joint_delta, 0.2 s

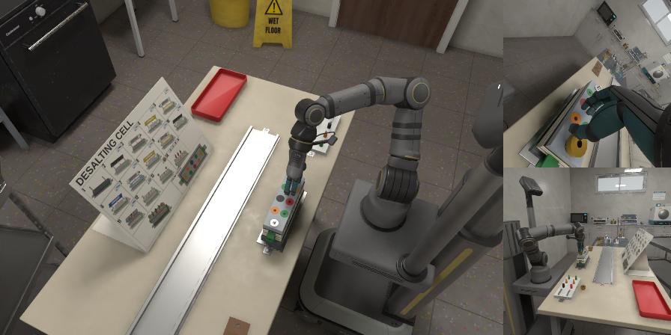R joints -98 -48 -61 118 -13 64 -49, 329 143 115, 0 0 -100, 1 100 0, 32, tips 19 18 104, 20 63 105, 5 63 105. Torso joints 385. Base. Camera 189 754 1033, 24 -54 -80, -92 -40 0

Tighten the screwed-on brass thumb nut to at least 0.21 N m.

R444500455460499524456496t493505499i500500500m500500500 B500500500
